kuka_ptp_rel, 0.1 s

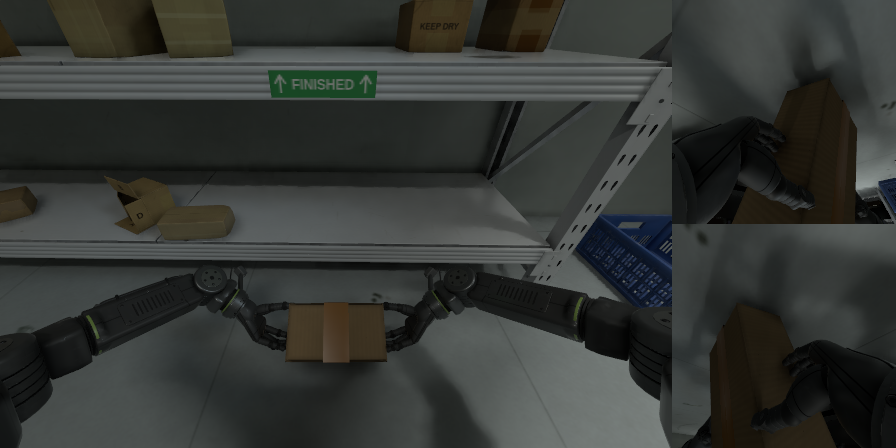R joints 71 46 -102 80 142 -56 103, 490 -103 171, -2 100 -4, -31 -4 -95, 68, tips 20 -1 105, 18 83 105, 0 76 105, -11 83 102, -23 82 89. L joints 60 46 -83 80 129 -63 110, 491 105 173, -1 -100 -4, 31 -4 95, 69, tips 16 2 105, 18 -83 105, 0 -78 105, -11 -83 102, -23 -82 89. Torso joints 33. Base. Head 0 37. Camera 138 0 718, 80 0 -60, 0 -100 0

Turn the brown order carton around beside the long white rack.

R: PTP_REL {A1 -0.02, A2 0.01, A3 0.03, A4 0.04, A5 -0.05, A6 0.05, A7 0.00}
R: GRIP(72.5)
R: SET_thumb({thumb_x -1.7, thumb_y -0.8, thumb_z -0.2})
R: SET_middle({middle_x 0.4, middle_y 1.5, middle_z -0.5})
L: PTP_REL {A1 0.03, A2 0.06, A3 0.01, A4 0.12, A5 -0.03, A6 0.04, A7 0.04}
L: GRIP(77.2)
L: SET_middle({middle_x 0.8, middle_y -1.2, middle_z 0.1})
